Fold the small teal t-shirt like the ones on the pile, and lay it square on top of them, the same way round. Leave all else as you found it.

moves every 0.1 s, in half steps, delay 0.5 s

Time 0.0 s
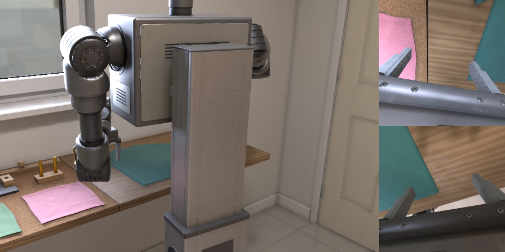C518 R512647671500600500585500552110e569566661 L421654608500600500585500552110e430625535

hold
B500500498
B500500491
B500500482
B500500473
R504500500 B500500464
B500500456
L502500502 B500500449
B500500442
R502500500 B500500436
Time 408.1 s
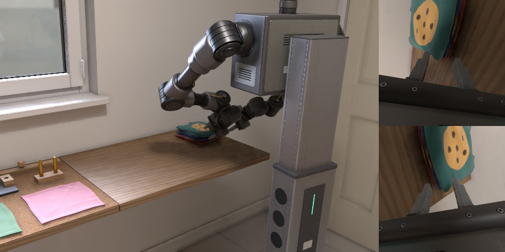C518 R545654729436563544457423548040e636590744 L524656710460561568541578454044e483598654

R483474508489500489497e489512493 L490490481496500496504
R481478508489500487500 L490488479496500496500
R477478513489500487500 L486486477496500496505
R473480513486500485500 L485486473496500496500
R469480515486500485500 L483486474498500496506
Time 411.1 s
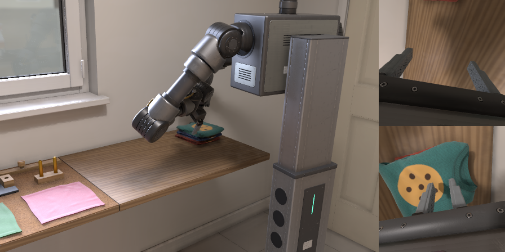C518 R509651745482598495433491574027e577566730 L499633674474580554554558440106e468606584

hold
hold
hold
hold
R500502500500500500503
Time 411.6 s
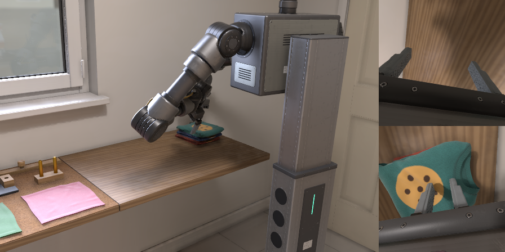C518 R509653745484599493433494574028e571564724 L497632673474581553555558439110e468605582

R500504500500500500503
R500506500500500500503 L500500500
R500508502500500500496
R500508500e499502494
R500508500e497502494
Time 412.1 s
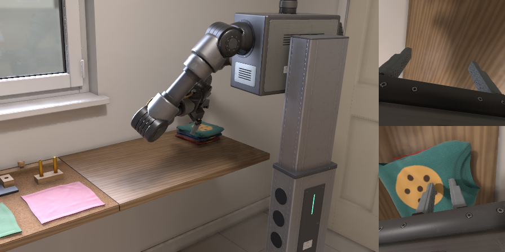C518 R509653745485599493433495574027e570564723 L497632673474581553555558439110e468605582

R502512500e490504483
R500512498e483504472
R498510500e486504479
R498510498e497506490
R500510500e500506496
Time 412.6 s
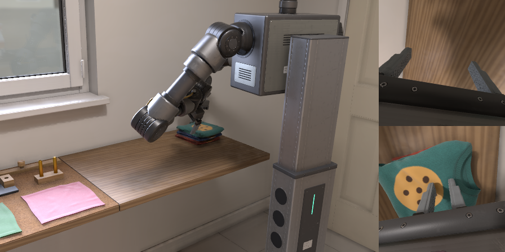C518 R509655745485599493433495574026e567564721 L497632673474581553555558439110e468605582

R502510500
R500510500
R498512500
R498512498
R500512500
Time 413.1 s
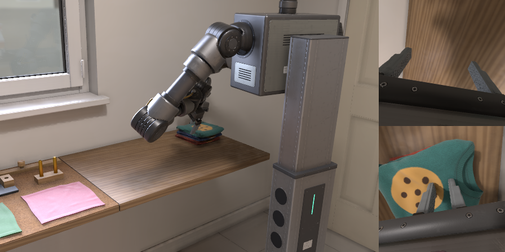C518 R509658745485599493433495574026e565565717 L497632673474581553555558440110e468605582

R500512500
R502512500
R500498500
hold
hold
